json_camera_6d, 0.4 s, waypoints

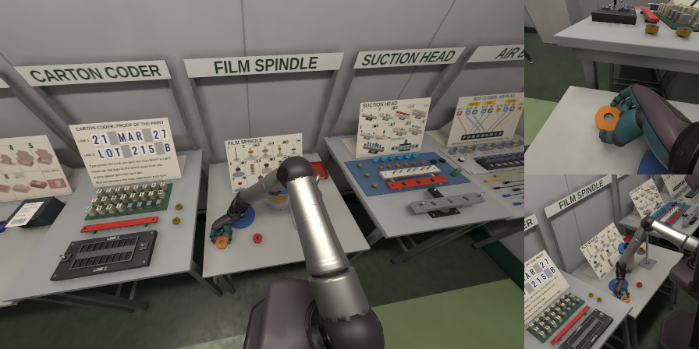R -189 310 812, 0 96 26, -100 0 -1, 33, tips 15 13 124, 15 80 125, 6 43 67, -9 40 59, -21 40 53. Base. Head 13 48. Camera 827, 0 -67 -74
{"arm": {"position": [-0.189, 0.310, 0.812], "rotation": [0.007, 0.263, -0.965, -1.000, 0.004, -0.006], "gripper": 0.033, "thumb": [0.015, 0.013, 0.124], "index": [0.015, 0.080, 0.125], "middle": [0.006, 0.043, 0.067], "ring": [-0.009, 0.040, 0.059], "little": [-0.021, 0.040, 0.053]}, "base": [0.000, 0.000, 0.000], "head": [0.224, 0.838]}

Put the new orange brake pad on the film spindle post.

{"arm": {"position": [-0.177, 0.274, 0.780], "rotation": [-0.016, 0.262, -0.965, -1.000, -0.015, 0.012], "gripper": 0.019, "thumb": [0.016, 0.022, 0.123], "index": [0.016, 0.071, 0.124], "middle": [0.006, 0.043, 0.064], "ring": [-0.009, 0.041, 0.057], "little": [-0.021, 0.041, 0.051]}, "base": [0.000, 0.000, 0.000], "head": [0.222, 0.838]}
